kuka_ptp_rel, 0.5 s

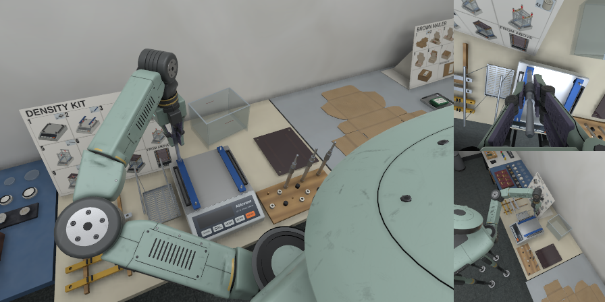R joints -49 108 71 97 69 106 -54, 700 -25 1009, 0 0 -100, -1 -100 0, 14. Torso joints 604. Base. Camera 207 156 1542, 51 -40 -76, -60 -80 1

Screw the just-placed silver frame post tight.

PTP_REL {A1 0.15, A2 -0.33, A3 -0.23, A4 -0.11, A5 0.27, A6 0.34, A7 63.40}
GRIP(8.2)
